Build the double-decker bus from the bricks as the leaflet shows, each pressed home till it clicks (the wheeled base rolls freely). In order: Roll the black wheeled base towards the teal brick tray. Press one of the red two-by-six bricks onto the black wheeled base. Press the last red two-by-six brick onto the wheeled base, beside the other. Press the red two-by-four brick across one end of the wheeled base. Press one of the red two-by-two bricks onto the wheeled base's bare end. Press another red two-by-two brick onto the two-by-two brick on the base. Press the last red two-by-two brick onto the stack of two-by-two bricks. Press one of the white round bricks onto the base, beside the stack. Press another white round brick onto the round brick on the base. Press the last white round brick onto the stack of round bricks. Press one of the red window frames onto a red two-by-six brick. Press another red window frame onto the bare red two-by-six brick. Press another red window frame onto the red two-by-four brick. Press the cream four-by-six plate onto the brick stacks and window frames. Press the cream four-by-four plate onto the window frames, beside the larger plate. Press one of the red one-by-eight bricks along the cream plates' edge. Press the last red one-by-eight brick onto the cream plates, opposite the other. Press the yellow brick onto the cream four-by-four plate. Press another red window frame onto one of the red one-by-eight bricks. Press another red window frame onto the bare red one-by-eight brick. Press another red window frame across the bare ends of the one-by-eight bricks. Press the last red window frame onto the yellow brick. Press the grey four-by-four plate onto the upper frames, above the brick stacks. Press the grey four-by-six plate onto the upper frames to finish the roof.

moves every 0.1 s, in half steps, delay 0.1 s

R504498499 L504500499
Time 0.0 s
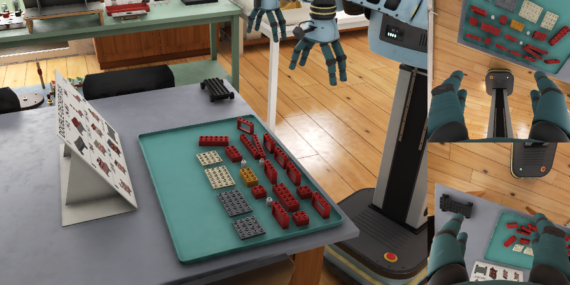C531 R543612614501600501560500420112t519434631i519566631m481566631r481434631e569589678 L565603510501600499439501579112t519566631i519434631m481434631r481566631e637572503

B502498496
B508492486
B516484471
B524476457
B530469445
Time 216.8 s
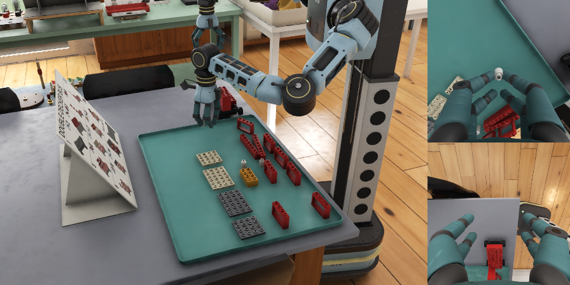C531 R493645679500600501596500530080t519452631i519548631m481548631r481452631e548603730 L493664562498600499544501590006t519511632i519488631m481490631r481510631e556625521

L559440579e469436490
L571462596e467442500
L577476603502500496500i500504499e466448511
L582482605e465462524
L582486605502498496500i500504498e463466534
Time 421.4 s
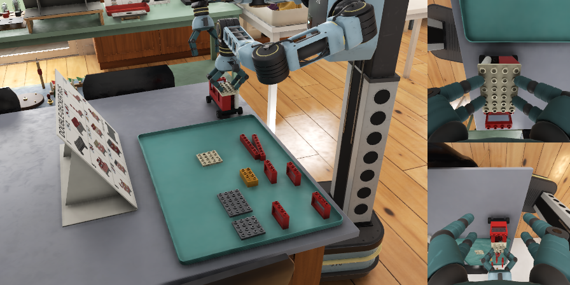C531 R491646669511594469595499530080t519452631i519548631m481548631r481452631e547608728 L510661612498600501405499469041t519529613i519472612m481472612r481529613e539610539

hold
L502528495
hold
hold
hold
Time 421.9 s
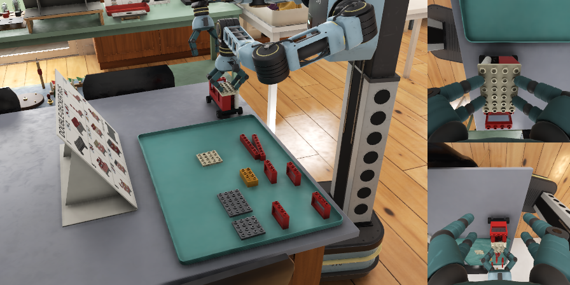C531 R491646669510594469595499530080t519452631i519548631m481548631r481452631e547608728 L510661612498600501405499469041t519529613i519472612m481472612r481529613e539610540

L502506496
L504508495
L504506495
L504502495t500496499i500506499m500506499r500494499
L503500497t500499500i500502500m500502500r500498500
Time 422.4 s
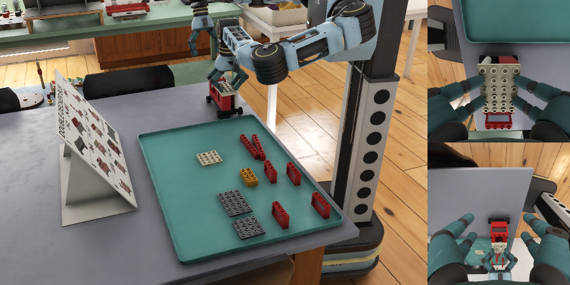C531 R491646669511594469595499530080t519452631i519548631m481548631r481452631e547608728 L510661612499600501405499469041t519529613i519472613m481472613r481529613e539610539

L503498497t500502502i500499501m500499501r500502502
L504496500t500503503i500497502m500497502r500503503
L505494498t500503502r500503502
Lm500498501
hold
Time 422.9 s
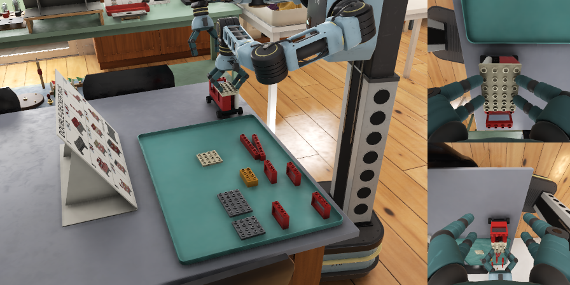C531 R491646669511594469595499530080t519452631i519548631m481548631r481452631e547608728 L510661611499600501405500469046t519532616i519470615m481470615r481531616e539610539

Li500499501m500499501
hold
Lm500499501
hold
L501488498
L500470500
L497452483
L492444455
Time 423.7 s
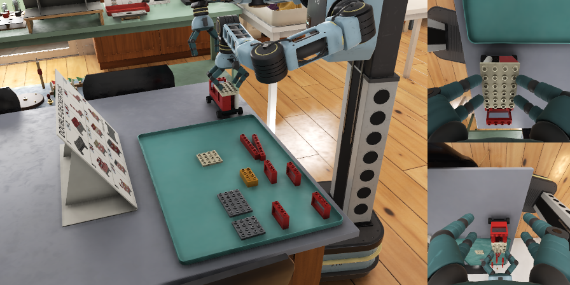C531 R491646669511594469595499530080t519452631i519548631m481548631r481452631e547608728 L510658611499600501405500469047t519532616i519468616m481468616r481532616e538609539

L485454421
L481476397
L478496385500498500500
L475508381
L473512380498496499500
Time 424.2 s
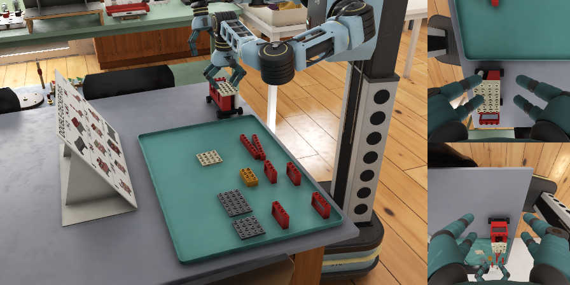C531 R491646668511594469595499530080t519452631i519548631m481548631r481452631e547608728 L506652595499600501405499469047t519532616i519468616m481468616r481532616e542605528

L475514377
L475516375
L477514376498498499500
L476512377
L474510378500496500500
